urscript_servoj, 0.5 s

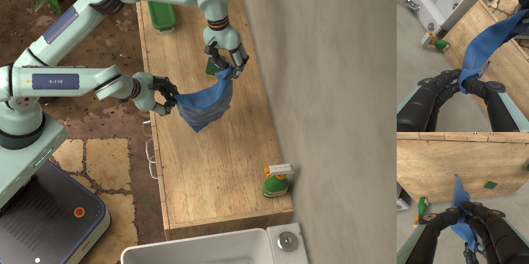R joints -79 63 -39 65 -128 -48 97, 477 476 1142, 29 56 -78, -70 68 23, 0, tips 0 -8 177, 15 6 179, -15 6 179. L joints 74 43 92 61 -97 111 -35, 582 638 1195, 33 -8 -94, -93 -19 -31, 0, tips 0 2 174, 15 -10 178, -15 -10 175. Torso joints 527. Camera 1002 -119 2509, -25 36 -90, 81 59 1
servoj([-1.3731, 1.1053, -0.6748, 1.1359, -2.2329, -0.8293, 1.6906]) # right
rq_move(255) # right
set_thumb([0.000, -0.008, 0.177]) # right
set_index([0.015, 0.006, 0.179]) # right
set_middle([-0.015, 0.006, 0.179]) # right
servoj([1.2885, 0.7499, 1.6052, 1.0668, -1.6864, 1.9371, -0.6109]) # left
rq_move(255) # left
set_thumb([0.000, 0.002, 0.174]) # left
set_index([0.015, -0.010, 0.178]) # left
set_middle([-0.015, -0.010, 0.175]) # left
set_torso([0.527])

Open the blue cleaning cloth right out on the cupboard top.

servoj([-1.3556, 1.1272, -0.6650, 0.9927, -2.2156, -1.0429, 1.8700]) # right
set_thumb([0.000, 0.023, 0.158]) # right
set_index([0.015, -0.019, 0.165]) # right
set_middle([-0.015, -0.018, 0.165]) # right
servoj([1.3015, 0.7495, 1.5732, 1.0515, -1.6514, 1.9276, -0.9447]) # left
set_thumb([0.000, -0.021, 0.160]) # left
set_index([0.015, 0.013, 0.167]) # left
set_middle([-0.015, 0.004, 0.168]) # left
